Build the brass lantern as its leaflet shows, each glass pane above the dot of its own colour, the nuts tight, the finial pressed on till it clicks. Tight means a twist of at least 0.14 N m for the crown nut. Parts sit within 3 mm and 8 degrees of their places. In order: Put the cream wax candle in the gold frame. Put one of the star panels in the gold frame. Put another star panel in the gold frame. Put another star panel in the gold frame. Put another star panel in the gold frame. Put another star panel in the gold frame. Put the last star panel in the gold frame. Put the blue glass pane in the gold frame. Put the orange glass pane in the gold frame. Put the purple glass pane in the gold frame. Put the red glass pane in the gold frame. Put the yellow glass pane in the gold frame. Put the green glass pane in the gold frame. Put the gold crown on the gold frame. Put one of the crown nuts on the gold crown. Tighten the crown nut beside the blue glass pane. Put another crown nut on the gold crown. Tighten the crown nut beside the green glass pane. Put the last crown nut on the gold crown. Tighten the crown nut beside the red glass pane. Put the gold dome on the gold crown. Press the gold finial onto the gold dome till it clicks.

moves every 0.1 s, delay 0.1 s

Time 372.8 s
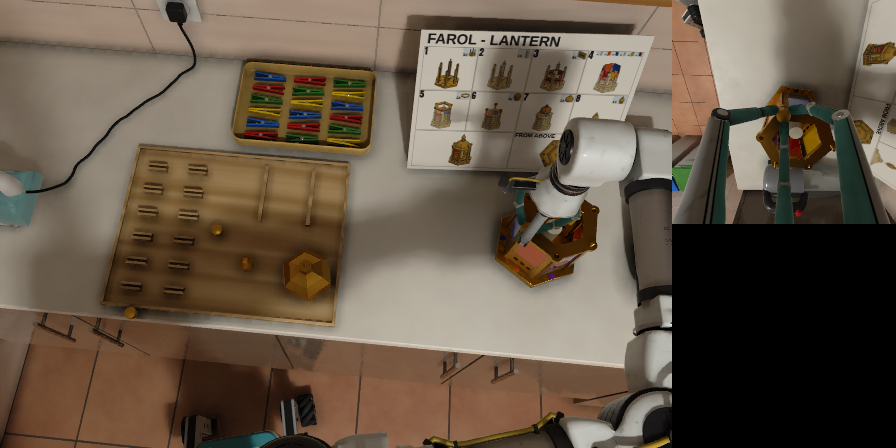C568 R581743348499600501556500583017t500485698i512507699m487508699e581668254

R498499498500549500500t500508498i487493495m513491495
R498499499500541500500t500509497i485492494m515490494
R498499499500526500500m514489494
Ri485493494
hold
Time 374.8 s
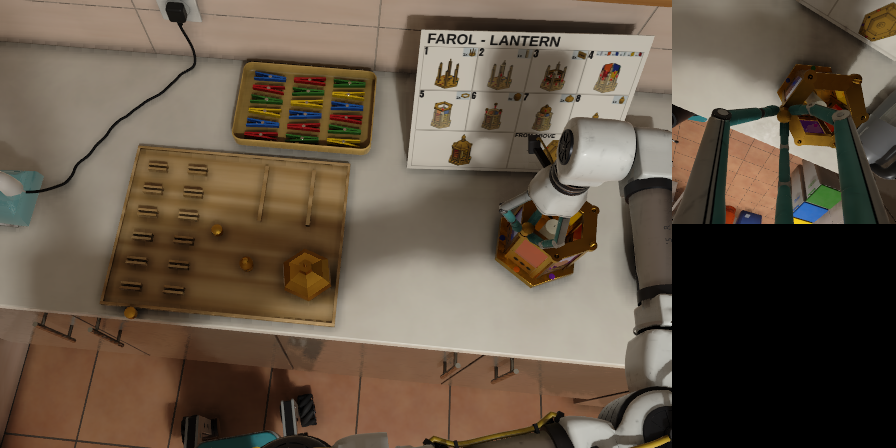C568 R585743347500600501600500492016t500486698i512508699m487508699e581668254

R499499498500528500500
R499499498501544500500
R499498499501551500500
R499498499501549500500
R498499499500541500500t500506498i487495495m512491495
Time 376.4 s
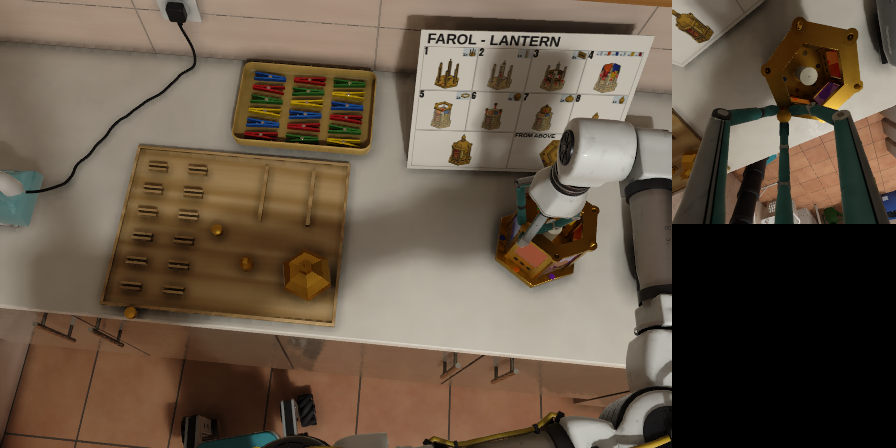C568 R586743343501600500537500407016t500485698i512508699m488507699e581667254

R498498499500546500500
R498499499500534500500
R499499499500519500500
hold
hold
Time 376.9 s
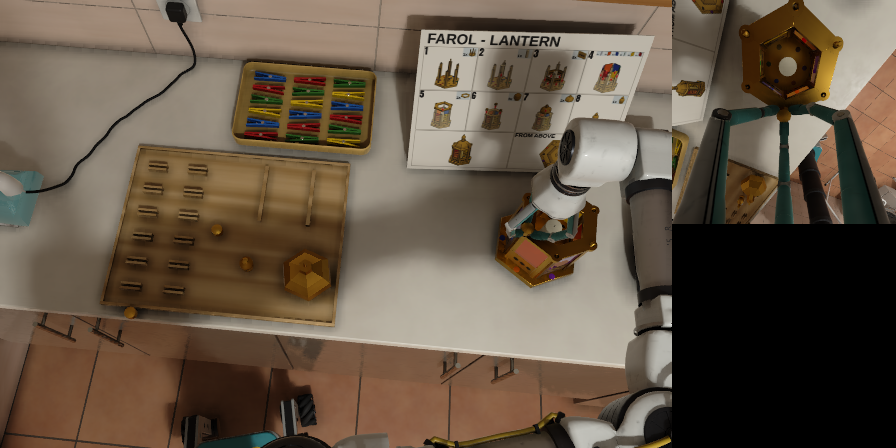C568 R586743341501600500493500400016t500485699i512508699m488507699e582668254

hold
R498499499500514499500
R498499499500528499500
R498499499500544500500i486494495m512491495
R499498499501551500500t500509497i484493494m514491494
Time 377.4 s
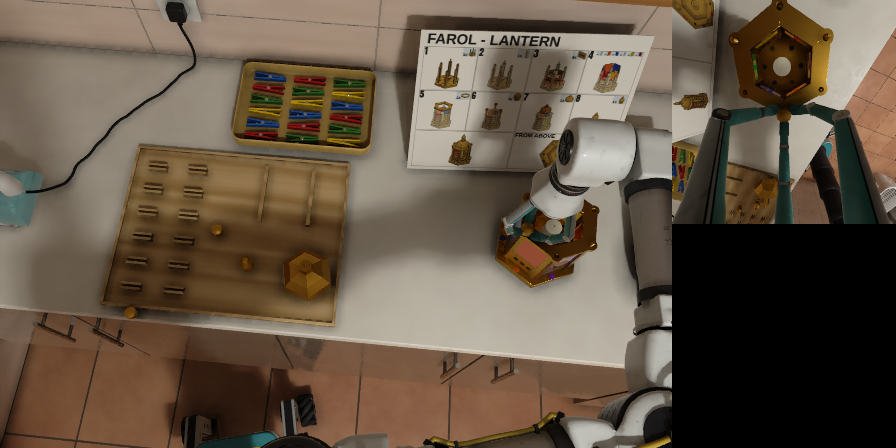C568 R585743341502600499468500405016t500485699i512507699m488507699e582668254

R499498499501549500500
R499498499500541500500i484494494
R499498499500526500500t500505498i489497496m509493496
hold
Rt500505499
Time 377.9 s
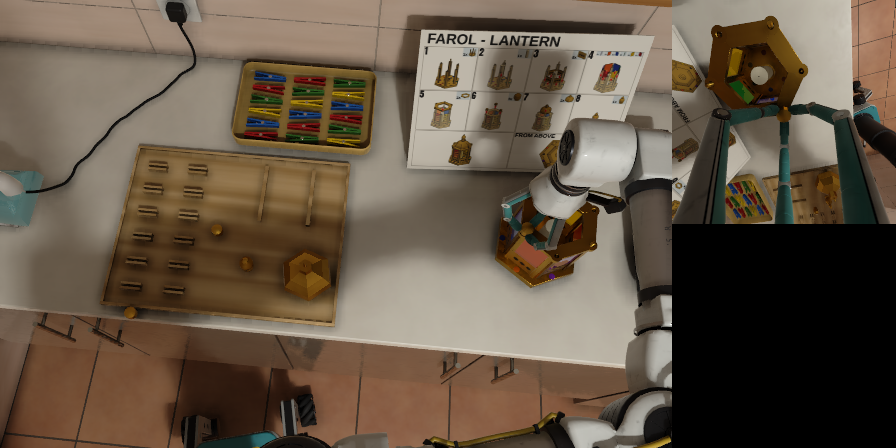C568 R583743340501600499425500434017t500485698i513507699m488508699e581668254

hold
hold
R499499499500514500500
R498499499500528500500
R498498499500544500500
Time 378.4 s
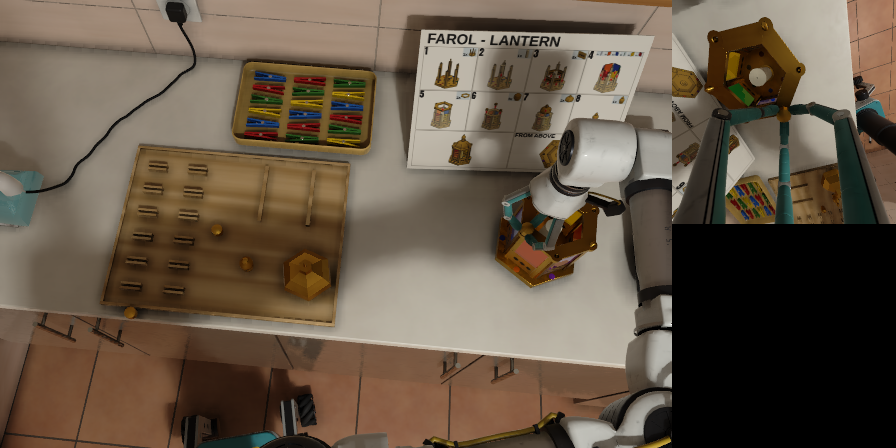C568 R582743340501600499417500445017t500485699i513507698m488508699e581668254

R498498499500551500500
R499498499500549500500i488498496m508492496
R499498499500541500500
R499498499500526500500m507491497
R499498499500514500500t500507497i486498495m508489496
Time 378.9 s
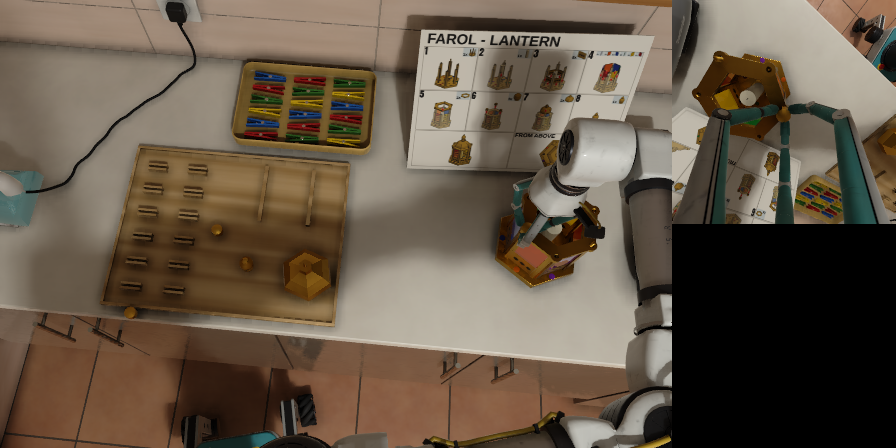C568 R580743341500600498400500500017t500484699i513506698m489509699e581667254

Rt500509497i485496495m509487495
Rt500508497i490494496m507489496
Rt500510497i489493496m508488496
Rt500511497i487492495m510486495
Rt500517494i479487491m518482491
Rt500523491i473483487m523478487
Rm524478487
Ri474483487m523477486
R500498499500502500500
R500498499500505500500i475482487
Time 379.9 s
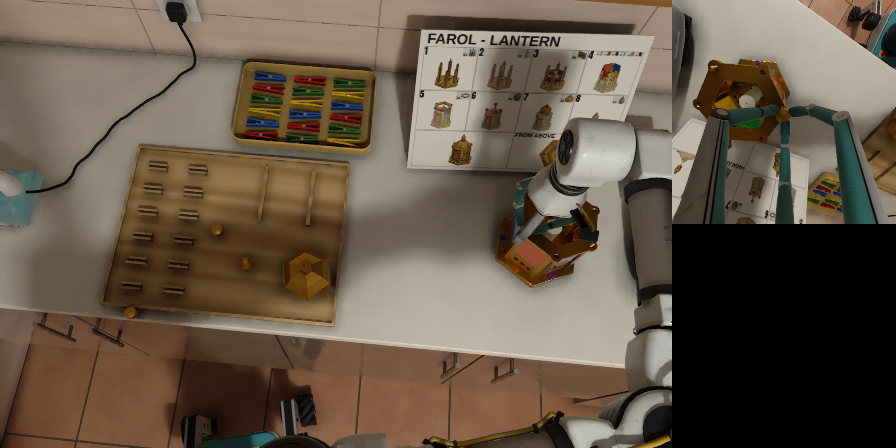C568 R579743341500600498400500508015t500484698i510508698m490508698e581667254

R500498499500510500500
R500498499500514500500
R500498499500517499500m522476486
R500498499500518499500
R500498499501518499500m521474487
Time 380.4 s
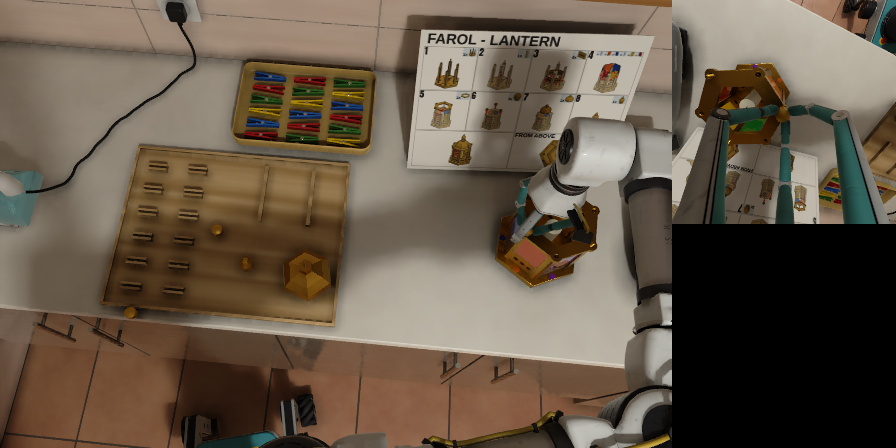C568 R579743341500600498403500524015t500484698i511506698m491509698e581668255

R500498498501518500500
R501498498500515500500m518473487
R501498498500510500500
Rt501523491i473487487m517472487
hold
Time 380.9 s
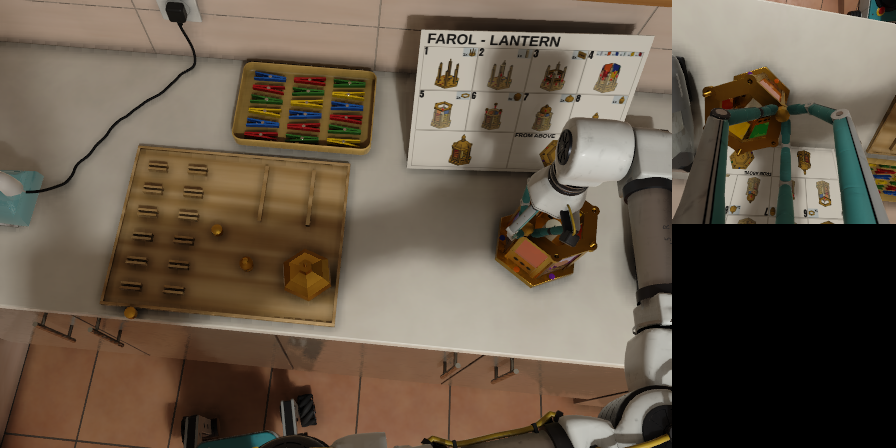C568 R578743342499600499410500543015t500483698i512505698m492508698e581667254

hold
Rt501529488i468485484m522468484
R501498498500501500500t501536483i460480477m530464477
R501498498500504500500t501538483i459479476m531463476
R500498498500508500500t501538483
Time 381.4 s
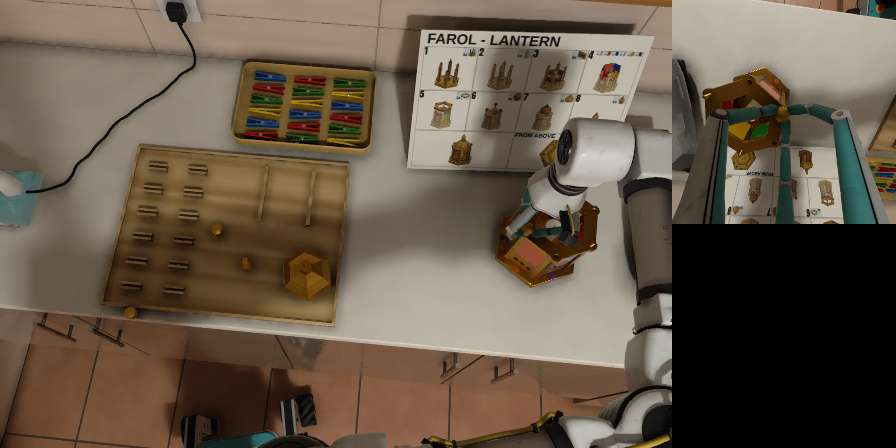C568 R578744342499600499410500544014t500484698i511505698m492509698e581667254

R500497498500512500500t501535485m531462476
R500497498500514500500
R500497498500515500500t501536484i459480477m530461476
R501497498500515499500
R501497498500511499500t501536484i459481477m529460476
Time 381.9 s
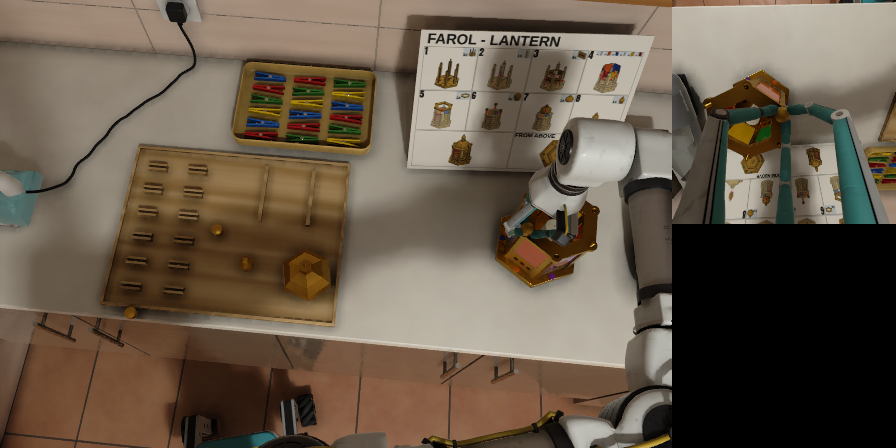C568 R578743343499600499418500557014t500484698i511505697m492509698e581667254

hold
hold
Rt501536484m528459476
R500497498500501500500
Rt501536484i459482478m528458476
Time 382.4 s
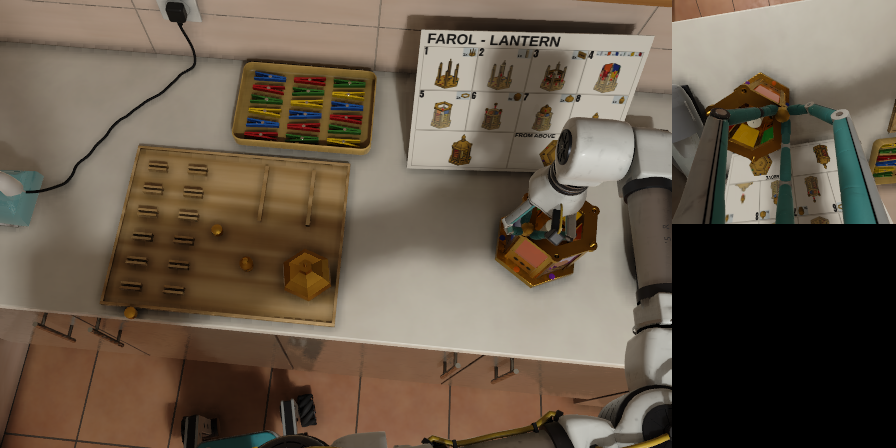C568 R578743343499600499423500564014t500484698i511505697m492508698e581667254

R500498498500504500500
R500498498500508500500
R500498498500513500500
R501497498500516500500t501536484i460483478m527457476e500505501
R500497498500517500500
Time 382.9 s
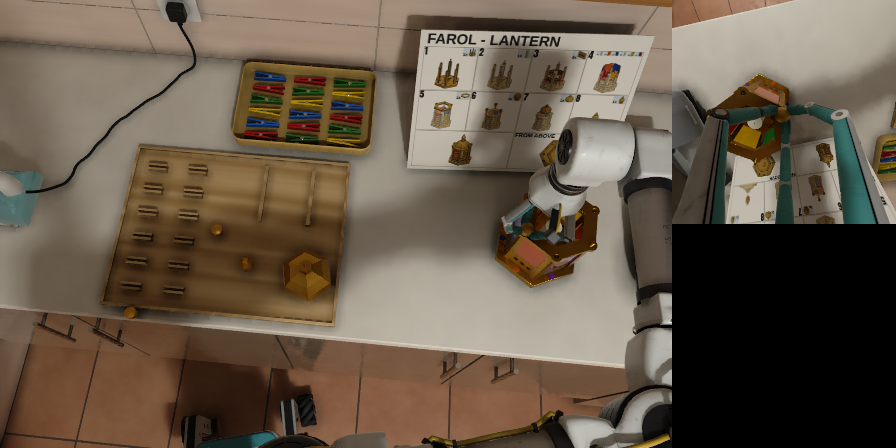C568 R578744344499600499429500571014t500484698i511505697m492508698e581667254

R500498497500517500500t501536484i459483478
R500498497500514500500t501536484
Rt501536484
R500498497500505499500t501536484
Rt501536484
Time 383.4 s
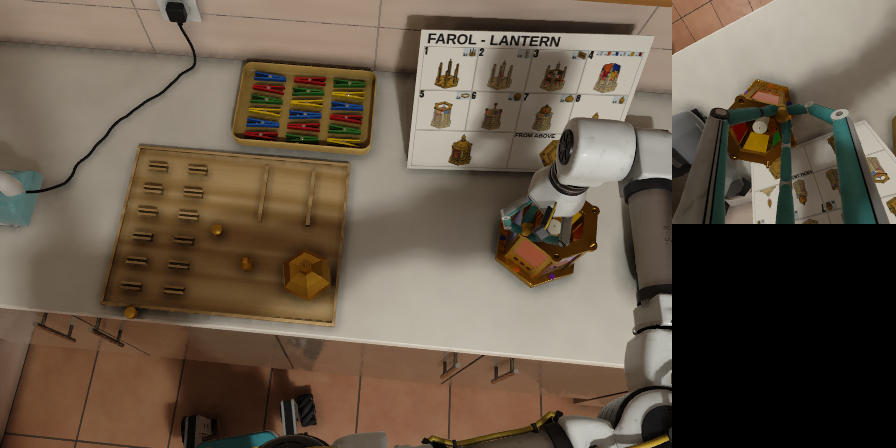C568 R578743344498600499443500582014t500484698i511505698m492509698e581668254

Rt501536484
Rt501536484
Rt501528489i468487485m525468482
Rt500510497i488496496m508489496
Rt500499500i501500500m499500500
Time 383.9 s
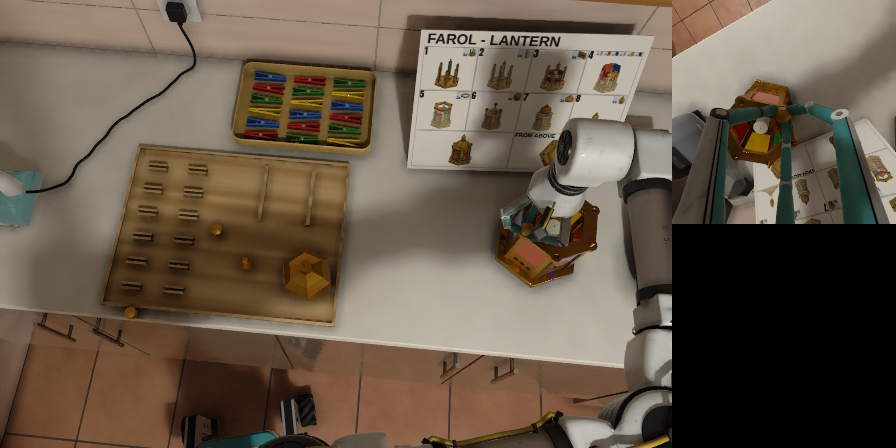C568 R578743344499600500444500583015t500484698i512505698m493510698e581668254

Ri501500500m498500500
Rt500498500i501500500m498499500
Rt500498500i501501500m498499500
R499498499t500494500i505503500m493501500
Rt500495501i507505501m489501501
Rm490500501
Rt500499501i503503501m495500501
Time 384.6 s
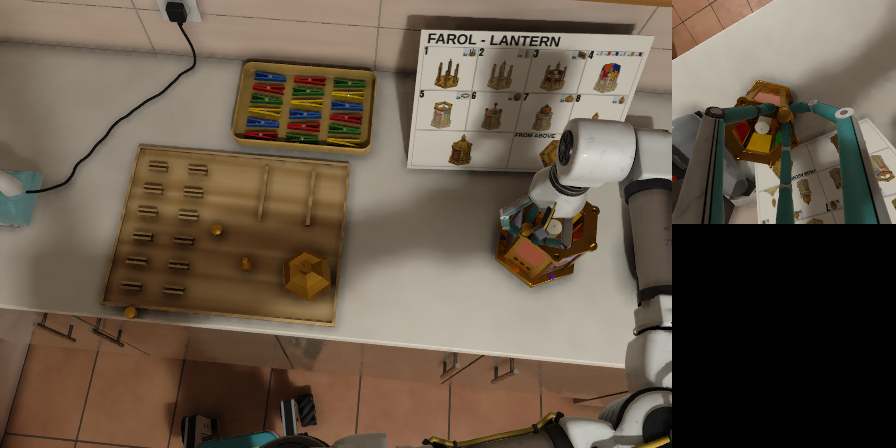C568 R578743344499600499445500583032t500477699i520510699m482513699e581668254

hold
Rt500499500i500501500
hold
Rm500499500
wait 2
R499496498500498500500
R499492498500495500500
R499486498500491500500
R499482499500488500500
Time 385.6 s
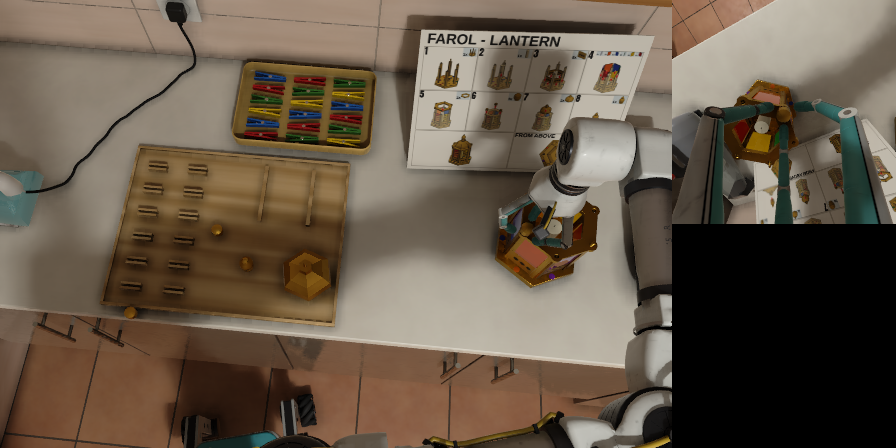C568 R578743344499600499443500582036t500475699i521512699m479512700e581668254

R499480499500486500500
R498480499500484500500
R491481499500484500500
R482483501500483500500
R466487503500481500500
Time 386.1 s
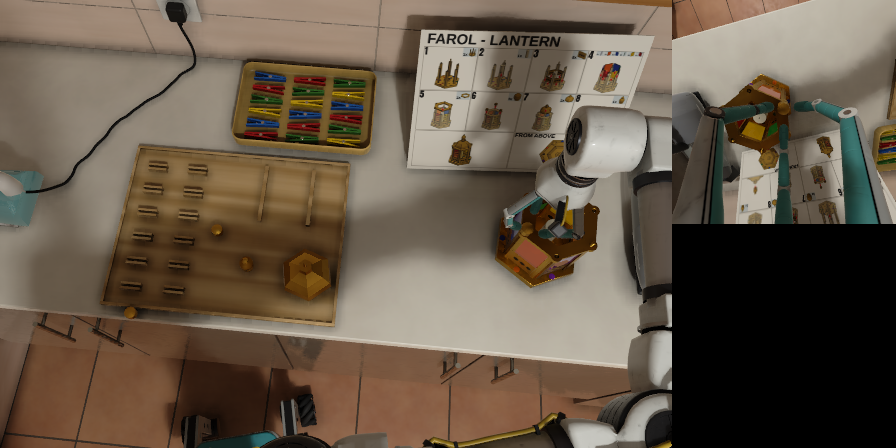C568 R577735343499600499426500567036t500475699i521512699m479512700e581667254

R452490505500478500500t500499500i501501500m500501500
R441493505500477500500
R437493505500476500500
R435494505500476500500
R436495505500475500500
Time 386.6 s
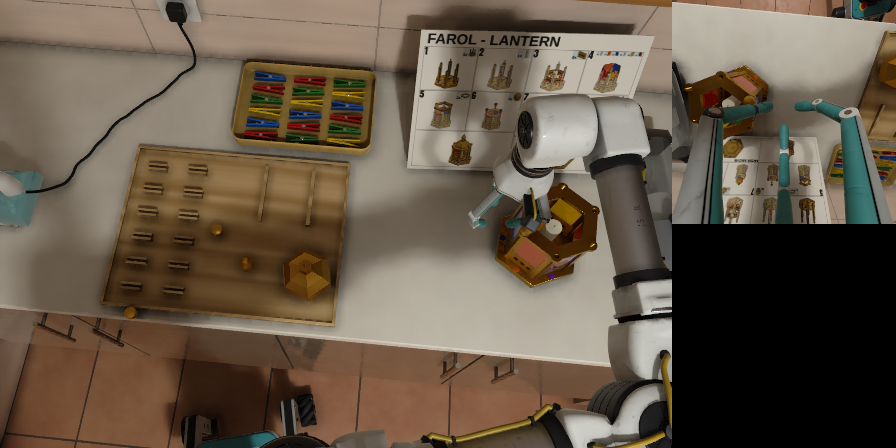C568 R560732344500600499410500544038t500475699i522513699m479513700e581671258

R436500506500475500500e493519528
R436506506499475500500e492520530
R436510506499476501500
R435512505499475501500
R436513505500475500500
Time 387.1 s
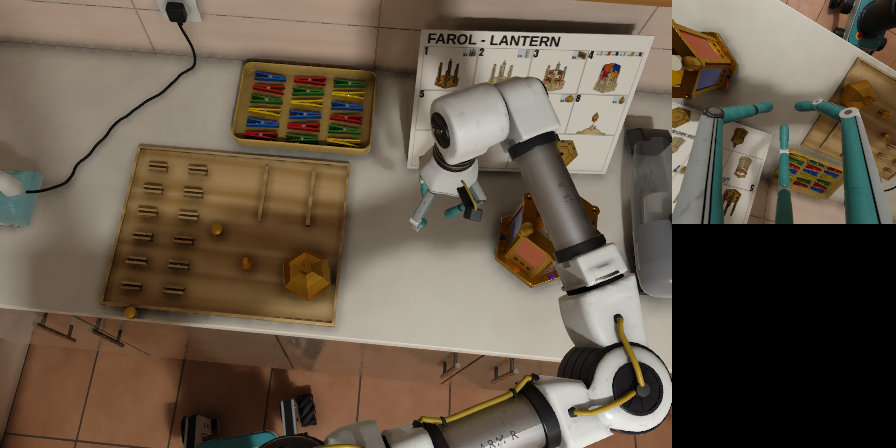C568 R531733345500600498400500506038t500475699i522513699m479513700e576682274

R436513504500475500500
R436512505500476500500
R436512504500476501500
R435513504500476501500
R435513504500475500500e472518537
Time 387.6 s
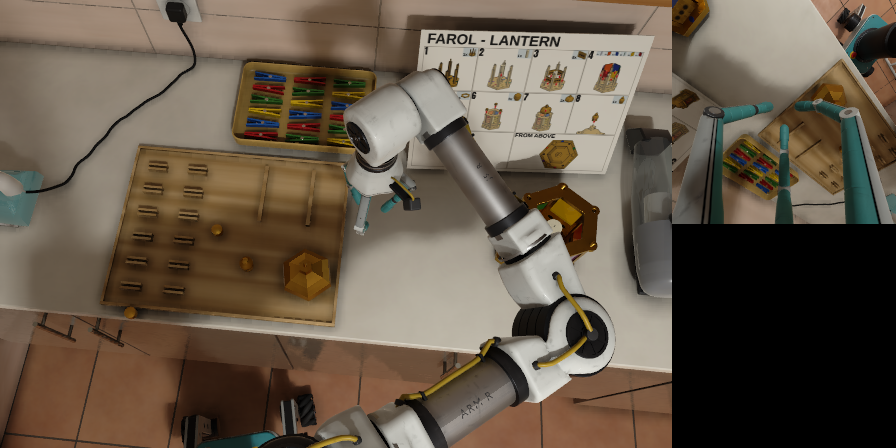C568 R506739346501600498404500471038t500475699i522513699m479513700e566693291

R435512504501475500500e471509537
R436512505501475500500e470505536
R436512505500475500500e470500535
R436513505500475501500e466502535
R436513505500476500500
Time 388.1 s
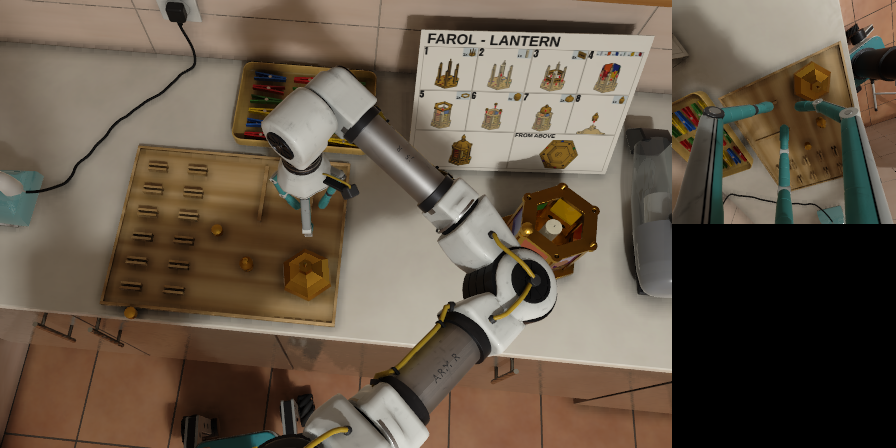C568 R484744348501600499419500441038t500475699i522513699m479513700e554695304

R436515506500476501500
R437520505500476500500
R440526506501477501500
R442532504501477500500
R445535504501479501500
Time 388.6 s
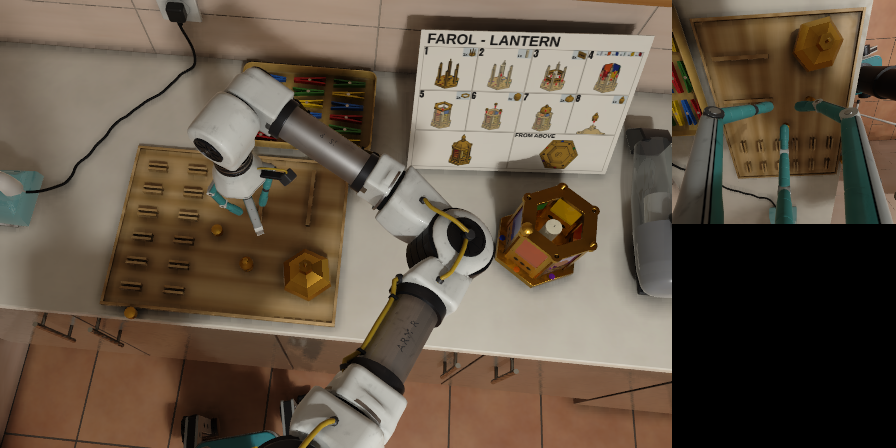C568 R456754350502600499447500415038t500475699i522513699m479513700e532701319

R452533503501482500500
R461530503501485501500
R476524501
R487519500500495501500
R496512499
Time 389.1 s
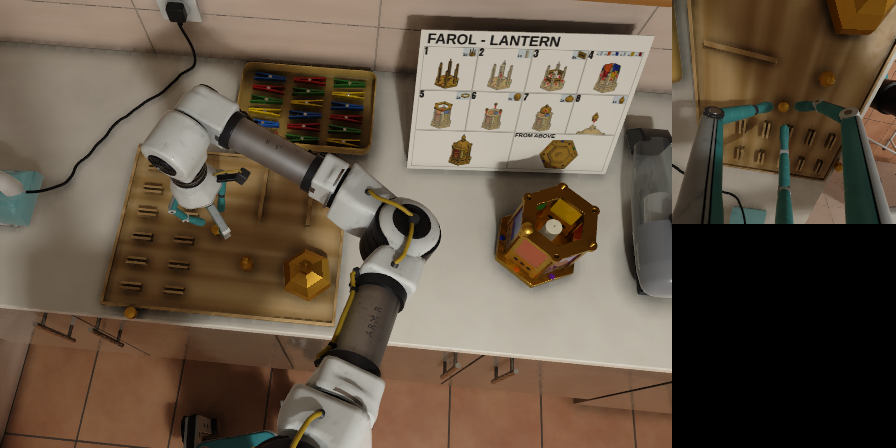C568 R440767352502600499467500405038t500475699i522513699m479513700e520706323

R498505499500499500500
R499501499
hold
hold
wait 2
R500499499
